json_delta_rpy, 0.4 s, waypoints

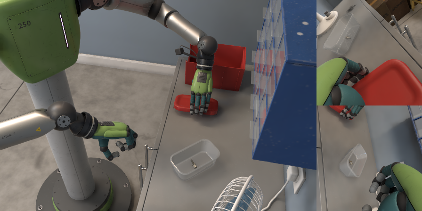R 519 -19 1009, 43 3 -90, 15 98 10, 12, tips 17 28 107, 18 66 108, 6 44 74, -10 40 66, -21 39 59. L 415 394 859, 0 0 -100, -59 81 0, 76, tips 15 -5 127, 21 -96 127, 4 -96 125, -13 -98 122, -28 -97 106. Camera 998 -317 1781, -52 46 -72, 67 75 0

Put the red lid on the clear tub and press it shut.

{"right": {"position": {"x": 0.1, "y": 0.2, "z": -0.1}, "rotation": {"roll": -0.1, "pitch": 0.2, "yaw": 0.0}, "thumb": {"thumb_x": 0.9, "thumb_y": -0.3, "thumb_z": 0.0}, "index": {"index_x": 0.0, "index_y": -0.1, "index_z": -0.1}, "middle": {"middle_x": 0.0, "middle_y": 0.1, "middle_z": 0.2}, "ring": {"ring_x": -0.1, "ring_y": -0.1, "ring_z": 0.0}, "little": {"little_x": -0.2, "little_y": 0.8, "little_z": -0.9}}, "left": {"position": {"x": 3.5, "y": -4.3, "z": 26.1}, "rotation": {"roll": 0.0, "pitch": 0.0, "yaw": 0.5}, "grip": 0.63, "thumb": {"thumb_x": 0.7, "thumb_y": -1.8, "thumb_z": -1.3}, "index": {"index_x": -0.1, "index_y": 2.5, "index_z": -0.3}, "middle": {"middle_x": 0.0, "middle_y": 4.4, "middle_z": -0.1}, "ring": {"ring_x": 0.0, "ring_y": 3.0, "ring_z": 0.7}, "little": {"little_x": 0.0, "little_y": 0.1, "little_z": 0.6}}}
